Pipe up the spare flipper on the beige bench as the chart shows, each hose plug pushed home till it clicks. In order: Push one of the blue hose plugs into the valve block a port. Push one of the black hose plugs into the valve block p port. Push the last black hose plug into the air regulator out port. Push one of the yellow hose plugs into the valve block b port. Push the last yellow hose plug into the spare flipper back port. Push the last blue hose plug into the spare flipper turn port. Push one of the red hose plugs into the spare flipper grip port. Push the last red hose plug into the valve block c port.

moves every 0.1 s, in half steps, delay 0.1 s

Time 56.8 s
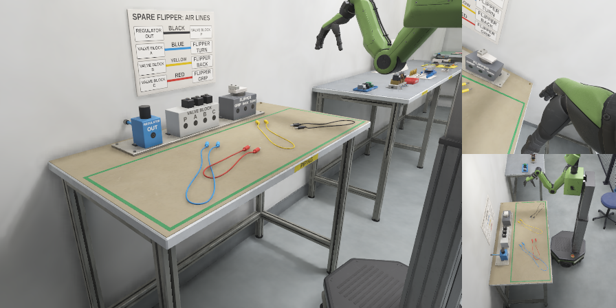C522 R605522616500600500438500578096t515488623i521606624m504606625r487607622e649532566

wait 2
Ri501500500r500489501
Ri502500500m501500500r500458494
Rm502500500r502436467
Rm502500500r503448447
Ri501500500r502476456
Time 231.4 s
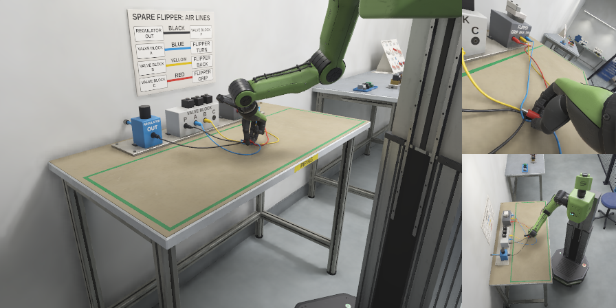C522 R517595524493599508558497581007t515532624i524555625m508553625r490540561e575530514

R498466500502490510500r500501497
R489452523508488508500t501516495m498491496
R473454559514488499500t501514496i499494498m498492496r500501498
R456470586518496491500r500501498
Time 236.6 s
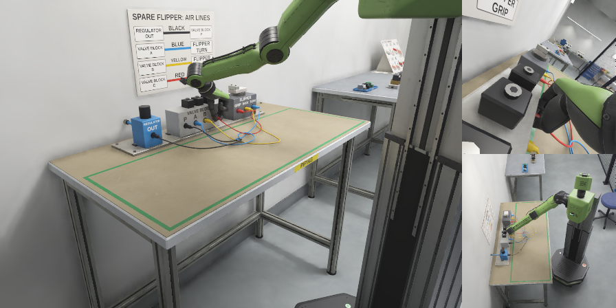C522 R487585566503599514569488571006t515532625i522555626m507552627r489543556e535515518

R506498496500500498500
hold
Rt503532487i498483493
R506496498t502524491i499489495m498490493r501500502
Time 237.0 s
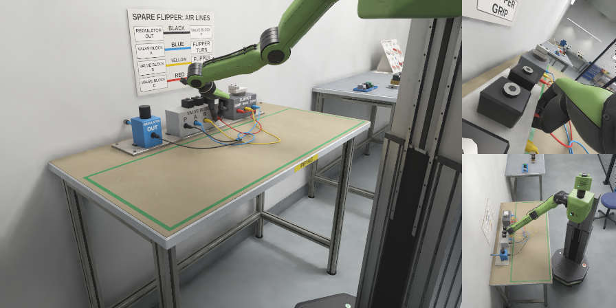C522 R487584566503599515569487571006t515532625i522555626m508552627r489543556e535515518

R506494498502500500500t500508497i501502498m500504497r501498506
R506494498t500497499i501513500m499514499r500499507
R506492498t500495500i501511500m499514499
R504480498502500498500t499495500i500510500m499511500r500499505
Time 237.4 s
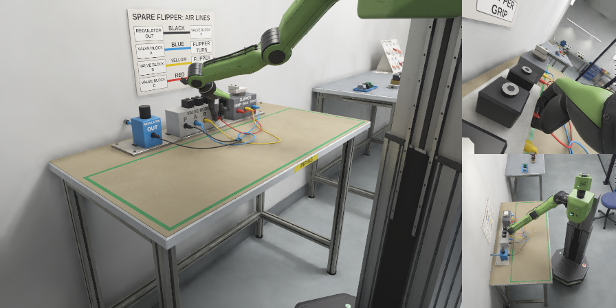C522 R488584565503599515569487571011t516531625i523558625m507556625r490541561e536516518

R502468496504500496500t499497500i500502500m499504500
R507456488508500498500t500499500m499500500
R515448479514496499500t500501500m500499500r500500501
R519458477516486505500
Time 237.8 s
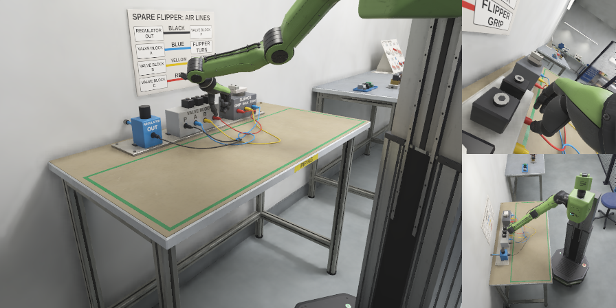C522 R489577564505598519569483571025t515527625i524566626m506567626r490540566e539516521

R523472479517476511500
R529478477515472515500
R535476472515472517500
R541472466513476519500
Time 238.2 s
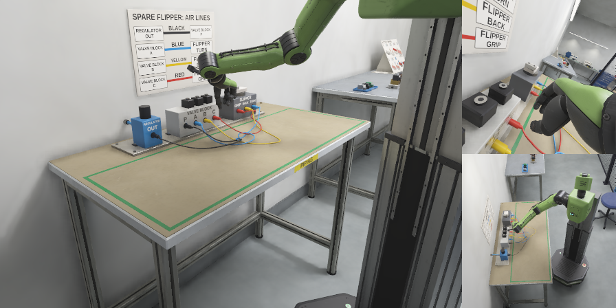C522 R493570560493595531558479578023t515528625i524566626m506566625r490540566e554517528

R548470460511478522500
R558466453507478524500
R564464451505480524500
R558468455501486520500
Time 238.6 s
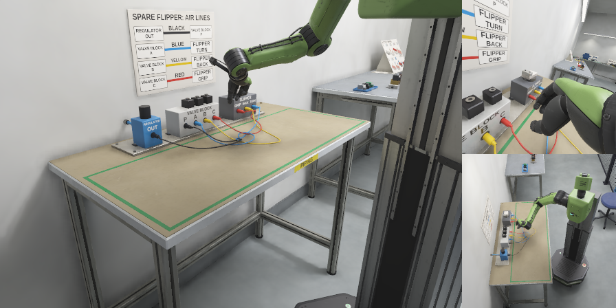C522 R503562551471589536546480586023t515528625i524566626m506566625r490540566e572509538

R544476464499490514500
R523488481498494506500
R506498494
hold
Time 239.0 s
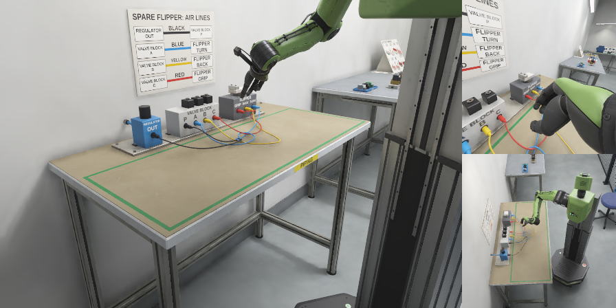C522 R513557544459585532541485590023t515528625i524566626m506566625r490540566e579499545

hold
hold
hold
hold
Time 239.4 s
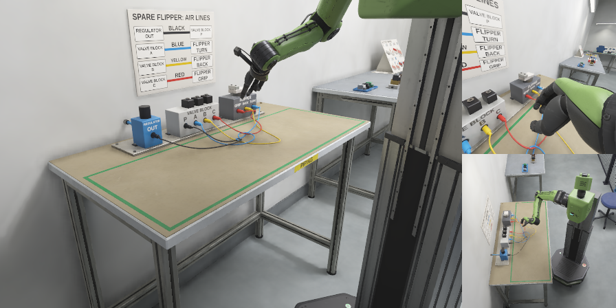C522 R513557544459585532541485590023t515528625i524566626m506566625r490540566e579500545

hold
hold
hold
hold
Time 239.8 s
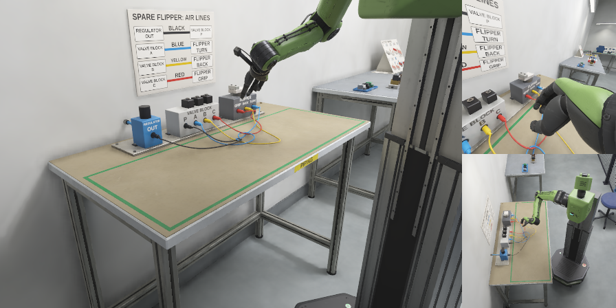C522 R513557544459585532541485590023t515528625i524566626m506566625r490540566e579500545

hold
hold
hold
hold
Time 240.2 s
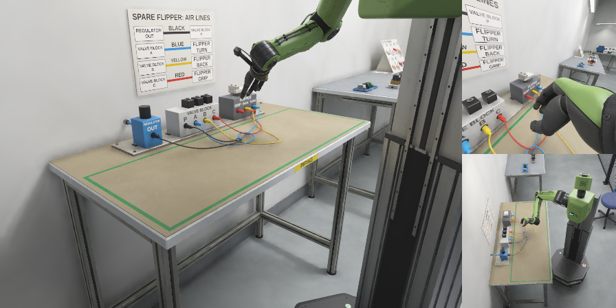C522 R513557544459585532541485590023t515528625i524566626m506566625r490540566e579500545

done
